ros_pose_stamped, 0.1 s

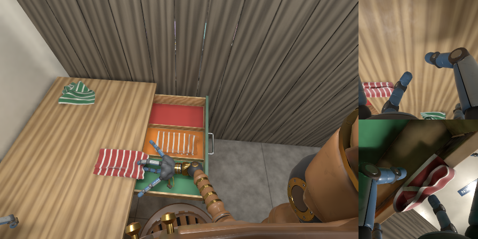R 446 93 800, 35 93 -13, 5 13 99, 70, tips 0 -45 179, 145 0 158, 0 45 179, -146 0 157. L 266 588 998, 13 -5 -99, -39 91 -10, 44, tips 0 32 179, 146 0 158, 0 -32 179, -146 0 158. Base. Head -15 57. Camera 99 -14 1738, 53 -14 -84, -26 -97 0
right_pose: {position: {x: 0.4461, y: 0.0933, z: 0.7998}, orientation: {x: 0.137, y: 0.740, z: 0.647, w: 0.120}}
right_gripper: {position: 0.0697}
right_thumb: {thumb_x: 0.0000, thumb_y: -0.0448, thumb_z: 0.1787}
right_index: {index_x: 0.1454, index_y: -0.0001, index_z: 0.1582}
right_middle: {middle_x: -0.0003, middle_y: 0.0445, middle_z: 0.1791}
right_ring: {ring_x: -0.1460, ring_y: 0.0000, ring_z: 0.1573}
left_pose: {position: {x: 0.2661, y: 0.5877, z: 0.9982}, orientation: {x: -0.203, y: 0.977, z: -0.039, w: 0.058}}
left_gripper: {position: 0.0436}
left_thumb: {thumb_x: 0.0000, thumb_y: 0.0316, thumb_z: 0.1786}
left_index: {index_x: 0.1457, index_y: 0.0000, index_z: 0.1576}
left_middle: {middle_x: 0.0004, middle_y: -0.0315, middle_z: 0.1786}
left_ring: {ring_x: -0.1459, ring_y: -0.0002, ring_z: 0.1577}
base: {forward: 0.0000, left: 0.0000, turn_left: 0.000}
head: {pan: -0.261, tilt: 0.995}

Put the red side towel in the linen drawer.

right_pose: {position: {x: 0.4480, y: 0.0980, z: 0.8002}, orientation: {x: 0.137, y: 0.738, z: 0.650, w: 0.120}}
right_index: {index_x: 0.1463, index_y: -0.0001, index_z: 0.1576}
right_middle: {middle_x: -0.0003, middle_y: 0.0446, middle_z: 0.1790}
right_ring: {ring_x: -0.1455, ring_y: 0.0000, ring_z: 0.1578}
left_pose: {position: {x: 0.2661, y: 0.5878, z: 0.9981}, orientation: {x: -0.203, y: 0.977, z: -0.039, w: 0.058}}
left_gripper: {position: 0.0440}
left_index: {index_x: 0.1459, index_y: 0.0000, index_z: 0.1574}
left_middle: {middle_x: 0.0003, middle_y: -0.0314, middle_z: 0.1786}
left_ring: {ring_x: -0.1460, ring_y: -0.0002, ring_z: 0.1579}
